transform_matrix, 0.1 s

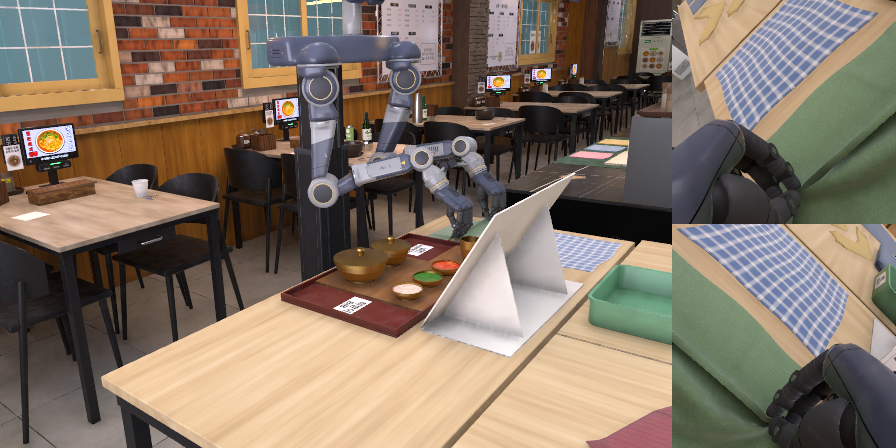R 421 -7 33, 0 0 -100, 99 15 0, 0, tips 16 44 122, 22 54 125, 4 51 124, -13 48 122, -27 50 109. L 416 189 33, 0 0 -100, -99 13 0, 0, tips 17 -46 121, 22 -57 125, 4 -53 123, -13 -51 121, -28 -54 109. Base. Camera 1225 -1452 547, -64 72 -28, 75 66 -4
right matrix: -0.146 0.989 0.000 0.421 0.989 0.146 -0.002 -0.007 -0.002 0.000 -1.000 0.033; gripper: 0.000; thumb: 0.016 0.044 0.122; index: 0.022 0.054 0.125; middle: 0.004 0.051 0.124; ring: -0.013 0.048 0.122; little: -0.027 0.050 0.109
left matrix: -0.133 -0.991 -0.002 0.416 -0.991 0.133 -0.004 0.189 0.005 0.001 -1.000 0.033; gripper: 0.000; thumb: 0.017 -0.046 0.121; index: 0.022 -0.057 0.125; middle: 0.004 -0.053 0.123; ring: -0.013 -0.051 0.121; little: -0.028 -0.054 0.109
base: 0.000 0.000 0.000

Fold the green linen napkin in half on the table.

right matrix: -0.146 0.989 -0.001 0.425 0.989 0.146 -0.003 -0.007 -0.003 -0.001 -1.000 0.048; thumb: 0.018 0.063 0.112; index: 0.020 0.038 0.118; middle: 0.004 0.045 0.122; ring: -0.013 0.047 0.122; little: -0.027 0.049 0.109
left matrix: -0.134 -0.991 -0.003 0.420 -0.991 0.134 -0.004 0.189 0.005 0.003 -1.000 0.049; thumb: 0.018 -0.065 0.112; index: 0.020 -0.043 0.119; middle: 0.005 -0.050 0.122; ring: -0.013 -0.052 0.121; little: -0.028 -0.053 0.109
